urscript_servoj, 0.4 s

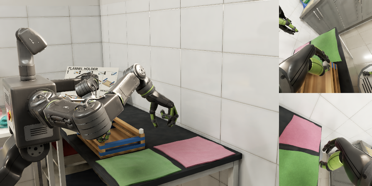R joints 119 83 -97 121 -107 86 -124, 424 -392 178, -1 1 -100, 94 -35 -1, 34, tips 15 22 124, 24 71 126, 6 72 125, -10 40 66, -21 39 59. L joints 89 -1 -85 118 64 -70 51, 252 -179 90, 0 0 -100, -30 95 0, 8, tips 16 -34 124, 23 -52 125, 6 -61 125, -10 -43 55, -22 -42 51. Torso joints 305. Base. Camera -204 -1356 549, 47 86 -21, 87 -49 -3
servoj([2.0703, 1.4474, -1.6988, 2.1063, -1.8679, 1.5044, -2.1592]) # right
rq_move(164) # right
set_thumb([0.015, 0.022, 0.124]) # right
set_index([0.024, 0.071, 0.126]) # right
set_middle([0.006, 0.072, 0.125]) # right
set_ring([-0.010, 0.040, 0.066]) # right
set_little([-0.021, 0.039, 0.059]) # right
servoj([1.5541, -0.0176, -1.4828, 2.0578, 1.1085, -1.2160, 0.8815]) # left
rq_move(235) # left
set_thumb([0.016, -0.034, 0.124]) # left
set_index([0.023, -0.052, 0.125]) # left
set_middle([0.006, -0.061, 0.125]) # left
set_ring([-0.010, -0.043, 0.055]) # left
set_little([-0.022, -0.042, 0.051]) # left
set_torso([0.305])
set_base([0.000, 0.000, 0.0000])

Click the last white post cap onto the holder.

rq_move(165) # right
set_thumb([0.015, 0.023, 0.124]) # right
set_index([0.023, 0.072, 0.125]) # right
set_little([-0.021, 0.039, 0.058]) # right
servoj([1.5845, -0.0185, -1.4412, 2.0518, 1.1594, -1.2370, 0.8699]) # left
rq_move(169) # left
set_thumb([0.016, -0.022, 0.124]) # left
set_index([0.024, -0.071, 0.126]) # left
set_middle([0.006, -0.074, 0.125]) # left
set_ring([-0.010, -0.041, 0.059]) # left
set_little([-0.021, -0.040, 0.053]) # left
set_base([0.000, 0.000, -0.0001])
